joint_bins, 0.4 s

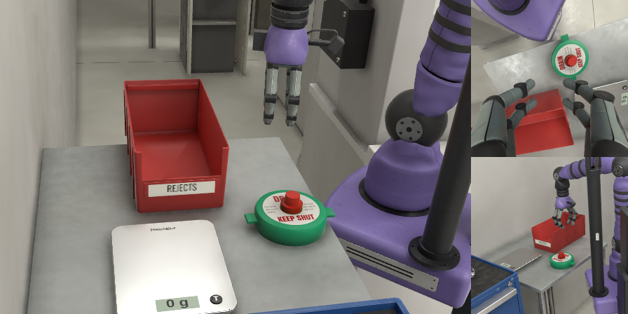R joints -5 -14 42 117 9 74 -76, 228 250 1037, 0 -1 -100, -50 87 -1, 44, tips 18 -30 147, 18 30 147, -18 30 147, -18 -30 147. Torso joints 427. Camera -201 1101 1481, 44 -75 -50, -84 -54 6

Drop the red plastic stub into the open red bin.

115 150 172 138 119 96 170 89 128 128 128 128 128 128 128 128 128 128 128 128 128
